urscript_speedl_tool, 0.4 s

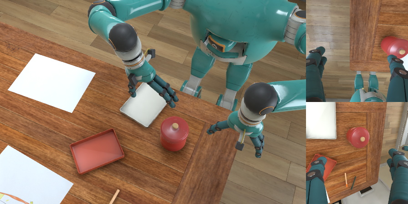R 9 787 494, 33 93 -18, 84 -37 -40, 126, tips 0 -75 146, 12 74 147, -12 74 147. L 250 807 359, 0 100 0, -91 0 42, 126, tips 0 75 145, 12 -74 147, -12 -74 147. Camera 1042, 1 86 52, 100 -1 0

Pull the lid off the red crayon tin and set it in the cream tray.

speedl(in_tool([0.013, 0.072, 0.165, 0.55, 0.08, -0.01]), a=5) # right
rq_move(0) # right
set_thumb([0.000, 0.000, 0.000]) # right
set_index([0.000, 0.000, 0.000]) # right
set_middle([0.000, 0.000, 0.000]) # right
speedl(in_tool([0.000, 0.000, 0.000, 0.00, 0.00, 0.00]), a=5) # left
rq_move(0) # left
set_thumb([0.000, 0.000, 0.000]) # left
set_index([0.000, 0.000, 0.000]) # left
set_middle([0.000, 0.000, 0.000]) # left
